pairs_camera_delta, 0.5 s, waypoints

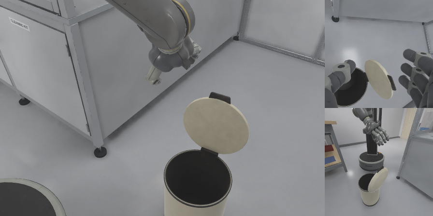R 25 -124 823, 5 16 99, 70 -71 8, 90, tips 0 -59 176, 30 55 178, 0 55 178, -30 55 178. Camera 1203, -1 -76 -65

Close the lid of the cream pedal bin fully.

position x=+32 y=-3 z=+42 rotation rx=-13.1 ry=+10.3 rz=-14.2 grip=-1 thumb thumb_x=+0 thumb_y=+1 thumb_z=+0 index index_x=+0 index_y=+1 index_z=+0 middle middle_x=+0 middle_y=+1 middle_z=+0 ring ring_x=+0 ring_y=+1 ring_z=+0
